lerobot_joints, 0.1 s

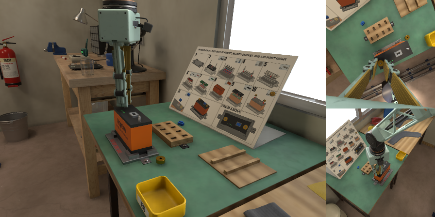R joints 9 42 99 0 38 -153, 818 -130 132, 0 0 -100, -59 -81 0, 24. Torso joints 155. Camera 620 -736 325, 46 82 -34, 88 -48 2
{"j1.pos": 9.4, "j2.pos": 42.5, "j3.pos": 99.2, "j4.pos": 0.0, "j5.pos": 38.3, "j6.pos": -153.5, "grip.pos": 14, "t1.pos": 155.0}

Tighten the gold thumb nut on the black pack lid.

{"j1.pos": 9.4, "j2.pos": 42.5, "j3.pos": 99.2, "j4.pos": 0.0, "j5.pos": 38.3, "j6.pos": -136.5, "grip.pos": 10, "t1.pos": 155.0}
